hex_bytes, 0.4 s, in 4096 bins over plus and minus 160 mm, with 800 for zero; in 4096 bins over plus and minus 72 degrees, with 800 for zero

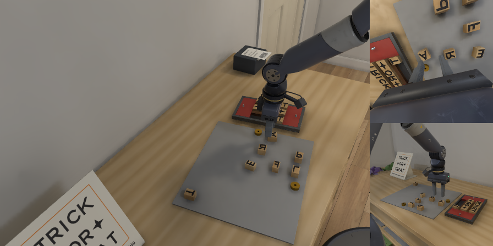R 228 688 788, 1 100 0, -38 1 -93, 40. Camera 1553, -5 63 77, 100 7 0

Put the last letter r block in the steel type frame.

790A5E8638057F77E2A3A
